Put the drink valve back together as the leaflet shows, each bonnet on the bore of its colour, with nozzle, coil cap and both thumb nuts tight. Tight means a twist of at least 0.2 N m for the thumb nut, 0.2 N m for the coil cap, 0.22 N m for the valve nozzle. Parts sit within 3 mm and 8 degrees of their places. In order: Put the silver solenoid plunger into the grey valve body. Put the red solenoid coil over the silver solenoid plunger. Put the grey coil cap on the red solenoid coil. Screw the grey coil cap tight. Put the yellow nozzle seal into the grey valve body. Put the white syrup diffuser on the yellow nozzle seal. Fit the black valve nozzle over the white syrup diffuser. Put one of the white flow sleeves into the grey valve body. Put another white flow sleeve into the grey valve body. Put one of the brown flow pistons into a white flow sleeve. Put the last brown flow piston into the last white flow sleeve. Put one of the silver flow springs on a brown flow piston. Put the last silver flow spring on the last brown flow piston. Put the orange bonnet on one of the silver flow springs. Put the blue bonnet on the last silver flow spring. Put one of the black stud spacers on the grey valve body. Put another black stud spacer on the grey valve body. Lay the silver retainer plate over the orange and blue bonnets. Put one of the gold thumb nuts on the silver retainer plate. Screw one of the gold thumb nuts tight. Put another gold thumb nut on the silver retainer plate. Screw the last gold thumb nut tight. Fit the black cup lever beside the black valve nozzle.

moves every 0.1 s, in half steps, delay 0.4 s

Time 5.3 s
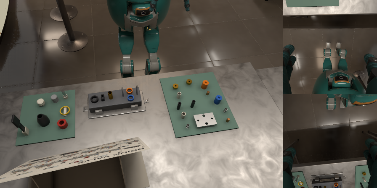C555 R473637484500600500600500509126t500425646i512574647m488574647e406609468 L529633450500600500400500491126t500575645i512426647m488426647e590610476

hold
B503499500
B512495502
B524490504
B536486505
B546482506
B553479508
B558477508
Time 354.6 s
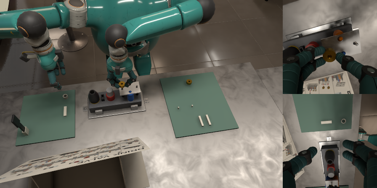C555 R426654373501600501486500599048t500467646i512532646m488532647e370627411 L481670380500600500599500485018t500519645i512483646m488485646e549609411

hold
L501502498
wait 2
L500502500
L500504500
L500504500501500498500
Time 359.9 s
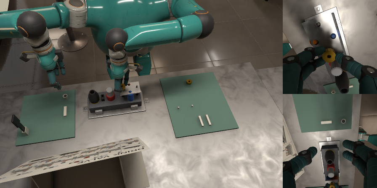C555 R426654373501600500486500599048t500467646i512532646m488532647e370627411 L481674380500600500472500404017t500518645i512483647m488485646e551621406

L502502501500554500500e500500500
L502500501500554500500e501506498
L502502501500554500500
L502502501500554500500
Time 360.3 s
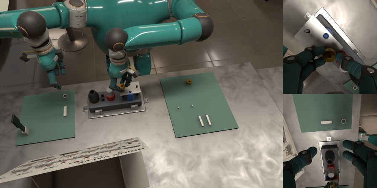C555 R426654373501600500486500599048t500467646i512532646m488532647e370627411 L480674380500600500433500426017t500518645i512483647m488485646e551623405

L502502501500554500500
L502502501498554499500
L502502499498554499500
L502502499500554500500
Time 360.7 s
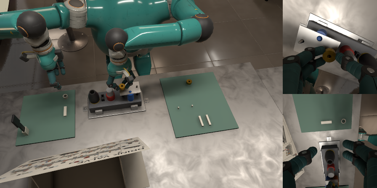C555 R426654373501600500486500599048t500467646i512532646m488532647e370627411 L481674380500600500411500454017t500518645i512483647m488485646e551624405

L502502499500554500500
L502502499500554500500
L502502499500554500500
L502500499500554500500
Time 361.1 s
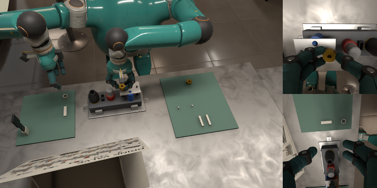C555 R426654373501600500486500599048t500467646i512532646m488532647e370627411 L481674380500600500400500498017t500518645i512483647m488485646e551627404

L502500499500554500500
L502502499500554500500i500507498m500505499
L502502499500554500500
L502500499500554500500
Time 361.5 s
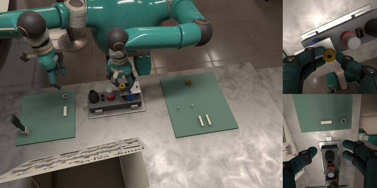C555 R426654373501600500486500599048t500467646i512532646m488532647e370627411 L481674380500600500408500538017t500518645i512483647m488485646e551628404

L501500498500554500500
L501500498500554500500
L502502499500554500500
L502502499500554500500
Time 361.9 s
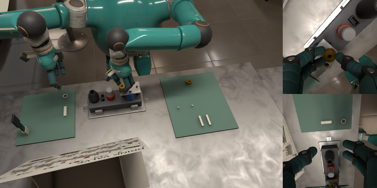C555 R426654373501600500486500599048t500467646i512532646m488532647e370627411 L481674380500600500431500572017t500519645i512484647m488485647e551630403

L501500498500554500500
L501500498500554500500e501486502
L501502498500554500500e503476505
L501500498500554500500
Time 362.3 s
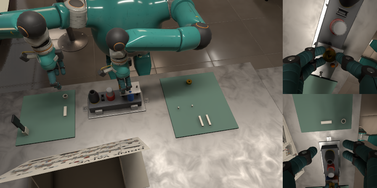C555 R426654373501600500486500599048t500467646i512532646m488532647e370627411 L481674380500600500465500594017t500519645i512484647m488486647e551632403

L501500498500554500500
L501502498500554500500
L501500498500554500500
L501500498500554500500
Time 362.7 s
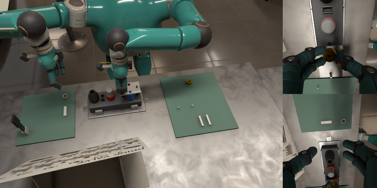C555 R426654373501600500486500599048t500467646i512532646m488532647e370626412 L481674380500600500505500600017t500519645i512484647m488486647e551629403

L501502498500554500500
L501500498500554500500
L501500498500548500500
L501502498500542500500
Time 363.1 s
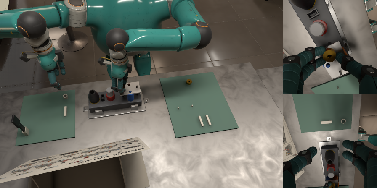C555 R426654373501600501486500599048t500467646i512532646m488532647e370626412 L481674380500600500544500590017t500519645i512484647m488486647e551631403

L500500500500530500500
L500500500500518500500
hold
L501500498500502500500
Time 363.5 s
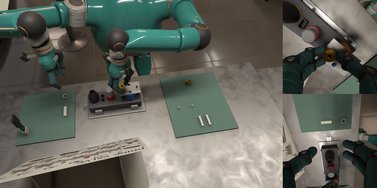C555 R426654373501600500486500599048t500467646i512532646m488532647e370626412 L481674380500600500574500567017t500519645i512484647m488485647e550632403

hold
hold
Lt500495498i500503498m500502499
Lt500501500i500501500m500501500
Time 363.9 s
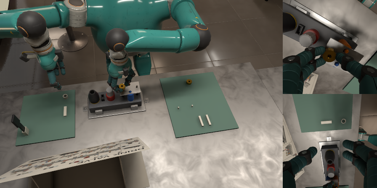C555 R426654373501600500486500599048t500467646i512532646m488532647e370626412 L481674380500600500582500558017t500519645i512484647m488485647e550632403

Lt500502500i500499500m500498500
Lt500503500i500497500m500497500
L500502500t500503500i500496500m500496500
Lt500503500m500496500
Lt500501500i500497500m500495500
hold
L499500502
L501502504
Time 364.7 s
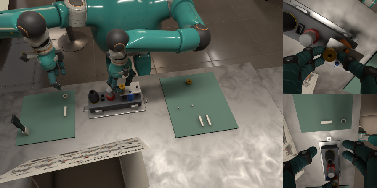C555 R426654373501600501486500599048t500467646i512532646m488532647e370626412 L481674380500600500581500558026t500523645i512479647m488481647e550633402

L501502504500494500500
L499500502500480500500
L500500500500456500500
L500500500500428500500
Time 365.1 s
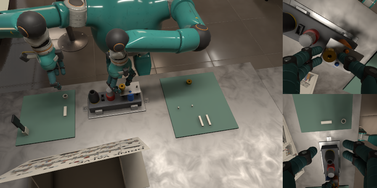C555 R426654373501600501486500599048t500467646i512532646m488532647e370626412 L481674380500600500582500558029t500523645i512478647m488478647e550633402

L498500501500410500500e501484502
L498500501500404500500
L500500500501404498500
L498498499500404500500
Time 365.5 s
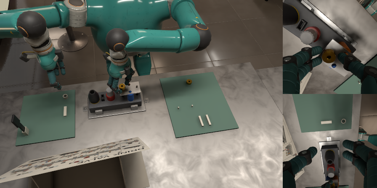C555 R426654373501600501486500599048t500467646i512532646m488532647e370626412 L481674380500600500565500576029t500523645i512478647m488478647e551632403

L498500499500402500500
L498500499500402500500
L498500499500404500500
L498500499500404500500e501484504
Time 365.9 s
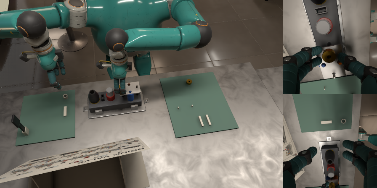C555 R426654373501600500486500599048t500467646i512532646m488532647e370627411 L481674380500600500500500600029t500523645i512478647m488478647e551629403

L500500500500404500500e502478507
L501500498500404500500
L501504498500402500500
L499496498498402499500
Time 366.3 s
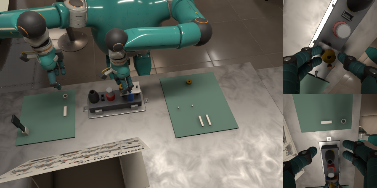C555 R426654373501600501486500599048t500467646i512532646m488532647e370627411 L481674380500600501433500575029t500523645i512478647m488478647e550627404

L500500500500404500500
L500500500500404500500
L501500498500404500500
L500500500500404500500
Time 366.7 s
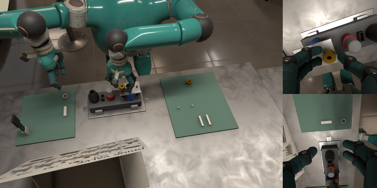C555 R426654373501600500486500599048t500467646i512532646m488532647e370627411 L480674380500600500400500502029t500523645i512478647m488478647e550623405

L500500500500402500500e500478508
L501500498500402500500e499476510
L502500499500404500500
L502500499500404500500
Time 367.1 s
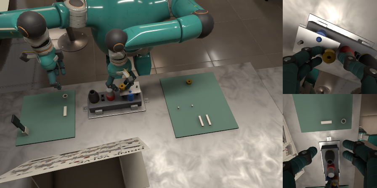C555 R426654373501600501486500599048t500467646i512532646m488532647e370627411 L481674380500600500424500435029t500523645i512478647m488478647e550620406

L502498501500404500500
L502500501500402500500
L502500501500404500500
L500500500500404500500
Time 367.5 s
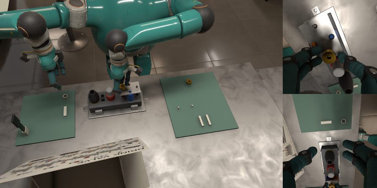C555 R426654373501600501486500599048t500467646i512532646m488532647e370627411 L481674380500600500477500403029t500523645i512478647m488478647e550616408

L499500502500404500500e492474512
L499500502500404500500e492472514
L501500502500402500500
L502500501500402500500
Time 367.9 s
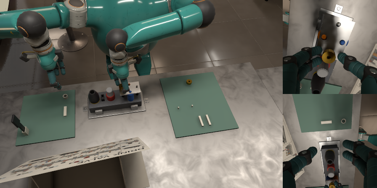C555 R426654373501600500486500599048t500467646i512532646m488532647e370627411 L481674380500600500547500412029t500523645i512478647m488478647e550612410

L500498500500418500500
L500500500500444500500
L499500502500470500500
L500500500500488500500
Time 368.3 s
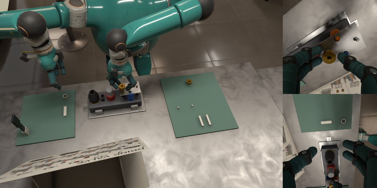C555 R426654373501600501486500599048t500467646i512532646m488532647e370627411 L481674380500600500597500475029t500523645i512478647m488478647e548606413

hold
hold
hold
Lt500495501i500506500m500506500
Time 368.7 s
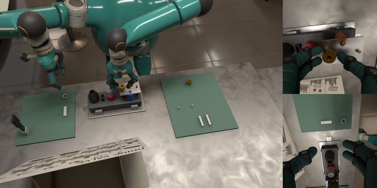C555 R426654373501600501486500599048t500467646i512532646m488532647e370627411 L481674380500600500600500502029t500523645i512478647m488478647e547604414

Lt500495501
Lt500495500i500506500m500506500
Lt500494500i500506500m500506500
Lt500497499i500502499m500502499
Lt500494498i500504498m500504498
Lt500491496i500507497m500506497
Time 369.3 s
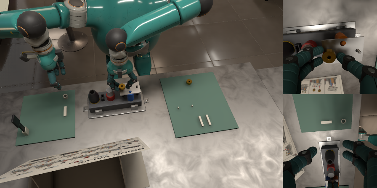C555 R426654373501600500486500599048t500467646i512532646m488532647e370627411 L481674380500600500600500502021t500520646i512482647m488482647e547604414

Lt500490496i500508497m500507497
L500500500500504500500
L500500500500512500500
L500500500500524500500
L500500500500540500500
L500500500500556500500
L500500500500566500500
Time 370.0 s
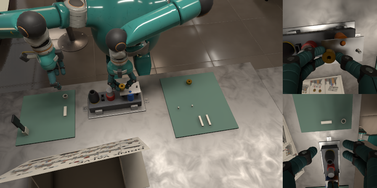C555 R426654373501600500486500599048t500467646i512532646m488532647e370627411 L481674380500600500600500500017t500518646i512483647m488484646e547604414

L500500500500572500500
L498500499500574500500
L498500499500574500500
L498500499500574500500
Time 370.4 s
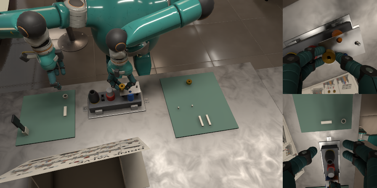C555 R426654373501600501486500599048t500467646i512532646m488532647e370627411 L481674380500600500592500461017t500517646i512483647m488484646e548607412

L498500499500572500500
L498500499500572500500e501510496
L498500499500574500500
L498500499500574500500
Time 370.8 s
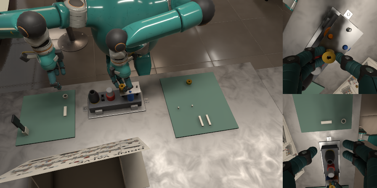C555 R426654373501600500486500599048t500467646i512532646m488532647e370627411 L481674380500600500557500418017t500518646i512483647m488484646e549611410

L498500499500574500500
L498500501500574500500
L498500501500572500500
L498500501500572500500
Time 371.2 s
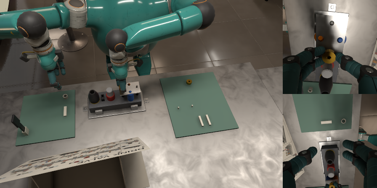C555 R426654373501600500486500599048t500467646i512532646m488532647e370627411 L481674380500600500506500400017t500518646i512483647m488484646e550614409

L498500501500574500500
L498498501500574500500
L499498502500574500500
L499500502500574500500e501508496
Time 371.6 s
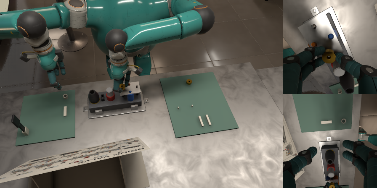C555 R426654373501600500486500599048t500467646i512532646m488532647e370627411 L481674380500600500459500409017t500518646i512483647m488484646e550617407

L499500502500574500500e501506498
L499498502500574500500
L499498502500572500500
L499500502500572500500
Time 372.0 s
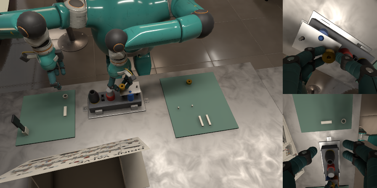C555 R426654373501600501486500599048t500467646i512532646m488532647e370627411 L481674380500600500417500444017t500518646i512483647m488484646e550620406

L499500502500574500500
L499500502500574500500
L499500502500574500500
L501498502500574500500
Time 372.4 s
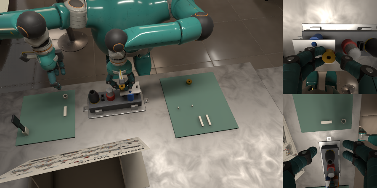C555 R426654373501600500486500599048t500467646i512532646m488532647e370627411 L480674380500600500400500502017t500518646i512483647m488484646e551623405

L501498502500574500500
L501500502500574500500
L502498501500572500500e501506498
L502498501500572500500e498500499
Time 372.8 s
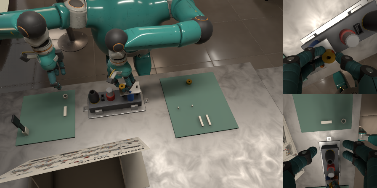C555 R426654373501600501486500599048t500467646i512532646m488532647e370627411 L480674380500600500416500555017t500518646i512483647m488484646e551626404

Re499496502 L502498501500574500500
L502498501500574500500
L502500501500574500500
L502500501500572500500
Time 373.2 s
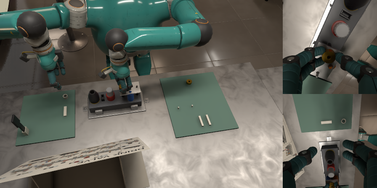C555 R426654373501600500486500599048t500467646i512532646m488532647e370627411 L481674380500600500451500587017t500518646i512483647m488484646e551628404

L502498501500572500500
L502498501500574500500
L500498500500574500500
L501498498500574500500
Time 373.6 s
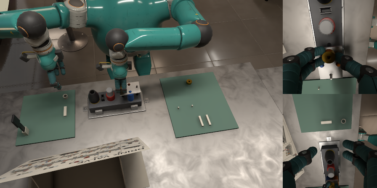C555 R426654373501600501486500599048t500467646i512532646m488532647e370627411 L481674381500600500504500600017t500517646i512483647m488484646e551629403

L501498498500570500500
L500498500500562500500
L500498500500548500500
L500498500500532500500
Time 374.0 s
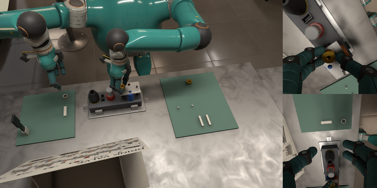C555 R426654373501600501486500599048t500467646i512532646m488532647e370627411 L481674381500600500556500583017t500518646i512483647m488484646e551631403

L500498500500518500500
hold
hold
hold
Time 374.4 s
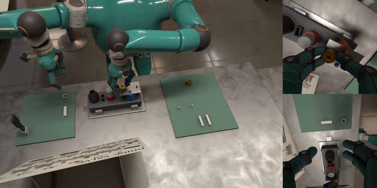C555 R426654373501600501486500599048t500467646i512532646m488532647e370627411 L481674380500600500585500553017t500518646i512483647m488484646e551633402

hold
hold
L500496500
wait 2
Lt500493498i500506498m500505499
Lt500498499i500502499m500502499
Lt500501500i500499500m500499500
Lt500502500i500498500m500498500
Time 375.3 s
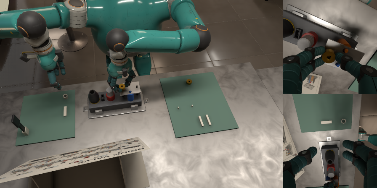C555 R426654373501600501486500599048t500467646i512532646m488532647e370627411 L481674380500600500587500549018t500518646i512483647m488483647e550633402

Lt500503500i500497500m500497500
Lt500503500i500496500m500496500
hold
Lt500502500
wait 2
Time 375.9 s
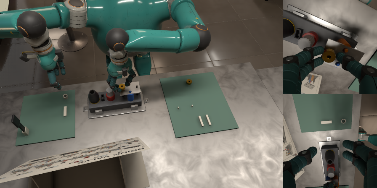C555 R426654373501600500486500599048t500467646i512532646m488532647e370627411 L481674380500600500587500549023t500521646i512480647m488481647e550633402

hold
L500500500498500499500
L500500500498498499500
L500500500500486500500
L500500500500470500500
L500500500500440500500
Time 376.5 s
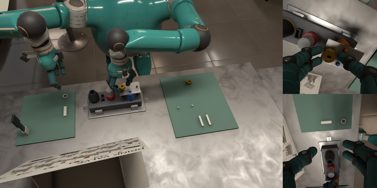C555 R426654373501600501486500599048t500467646i512532646m488532647e370627411 L481674380500600500587500549029t500523646i512478647m488478647e550633402

L499500502500414500500
L499500502500404500500
L498500501500402500500e499484504
Re500500500 L498500499500400500500e499482504
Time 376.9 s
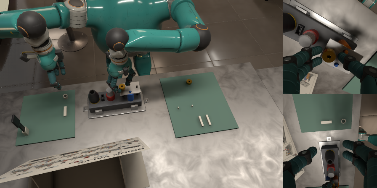C555 R426654373501600501486500599048t500467646i512532646m488532647e370627411 L481674380500600500572500569029t500523646i512478647m488478647e551632403

L498500499500400500500e499484504
L500502500502402501500
L498496499500402500500
L500502500500400500500
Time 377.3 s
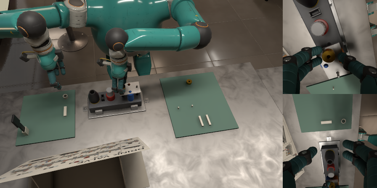C555 R426654373501600500486500599048t500467646i512532646m488532647e370626412 L481674381501600500517500599029t500523646i512478647m488478647e551630403

L498500499500400500500
L499498498500402500500
L501498498500402500500
L501500498500400500500e502480507
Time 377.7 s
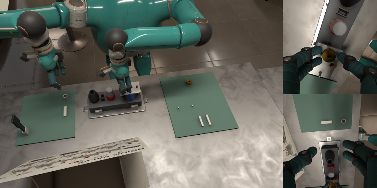C555 R426654373501600500486500599048t500467646i512532646m488532647e370626411 L481674381501600501438500579029t500523646i512478647m488478647e550627404

L501500498500400500500
L500500500500400500500
L500502500500402500500
L500500500500402500500
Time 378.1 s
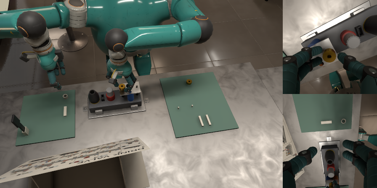C555 R426654373501600501486500599048t500467646i512532646m488532647e370627411 L481674380500600501401500516029t500523646i512478647m488478647e551624405

L501500498500400500500
L501500498500400500500
L501500498500402500500e497476510
L502498501500402500500
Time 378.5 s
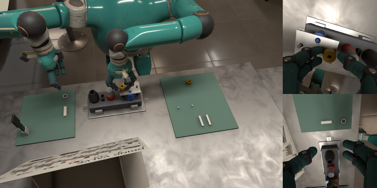C555 R426654373501600501486500599048t500467646i512532646m488532647e370627411 L481674380499600501416500445029t500523646i512478647m488478647e551620406

L502498501500400500500
L502500501500400500500
L500500500500402500500
L500500500500402500500
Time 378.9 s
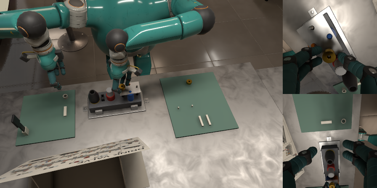C555 R426654373501600501486500599048t500467646i512532646m488532647e370627411 L481674380499600500476500403029t500523646i512478647m488478647e551616408

L500500500500400500500
L502500501500400500500e492472512
L501500502500402500500e492470514
L501500502500402500500e492474514
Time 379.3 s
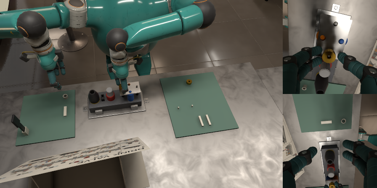C555 R426654373501600501486500599048t500467646i512532646m488532647e370627411 L481674380499600499548500412029t500523646i512478647m488478647e550612410

L501502502502406501500
L500498500500428500500
L500500500500454500500
L500500500500478500500
